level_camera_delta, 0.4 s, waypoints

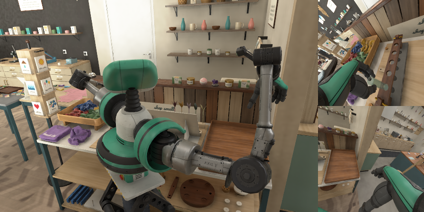R 351 319 732, -14 97 22, 85 1 53, 96, tips 15 -12 123, 21 106 124, 4 106 125, -13 107 122, -28 104 102. L -364 695 1535, -2 100 3, 46 3 -89, 17, tips 13 -30 124, 24 -62 126, 6 -61 125, -10 -43 56, -22 -42 51. Base. Camera 924, -2 40 92, 100 5 0

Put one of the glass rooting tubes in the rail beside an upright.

R499500500500500499500t500500500i500500500m500500500r500500500 L502516499500500500486t502486496i498508497m500506497r500500500l501501501 B500500500
